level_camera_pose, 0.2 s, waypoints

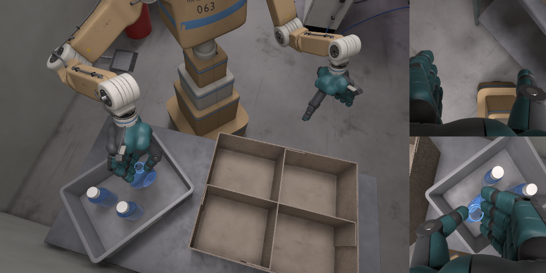R -227 701 240, -5 93 -37, -100 -6 0, 21, tips 0 -30 180, 43 16 184, 14 16 184, -14 16 184, -43 16 184. L 484 850 547, 13 97 -23, -87 0 -50, 156, tips 0 97 180, 43 -93 183, 14 -93 183, -14 -93 183, -43 -93 183. Camera 953, -2 90 43, 100 2 0
R443675310495593463400494500021t500500500i500500500m500500500r500500500l500500500 L621712387513597477413500450156t500500500i500500500m500500500r500500500l500500500

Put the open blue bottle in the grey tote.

R441684313494593464400495503006t500514496i500494498m500494498r500494498l500494498
